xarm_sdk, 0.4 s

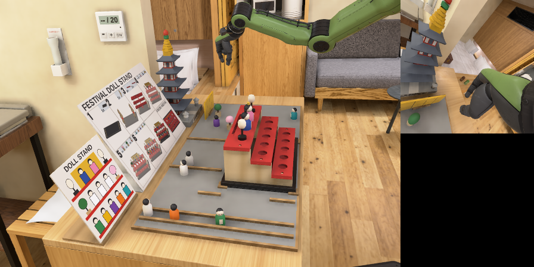R 543 -584 221, -6 -13 -99, 41 -91 10, 11, tips 15 28 124, 15 65 126, 6 43 74, -10 40 66. Base. Camera 775 776 592, -7 -89 -45, -99 12 -7
arm.set_servo_cartesian([542.9, -583.6, 221.1, 174.2, 6.1, 23.6])
arm.set_gripper_position(98)
arm.move_thumb(15.0, 28.2, 124.3)
arm.move_index(15.4, 65.2, 125.6)
arm.move_middle(6.3, 43.5, 74.2)
arm.move_ring(-9.9, 40.4, 65.8)
base.move(0.0, 0.0, 0.0)

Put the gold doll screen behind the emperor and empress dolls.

arm.set_servo_cartesian([582.0, -589.8, 161.3, 176.5, 16.0, 46.9])
arm.set_gripper_position(100)
arm.move_thumb(15.0, 28.0, 125.0)
arm.move_index(15.3, 65.5, 125.7)
arm.move_middle(6.2, 43.7, 74.6)
arm.move_ring(-9.9, 40.4, 65.9)
base.move(0.1, 0.0, 0.0)
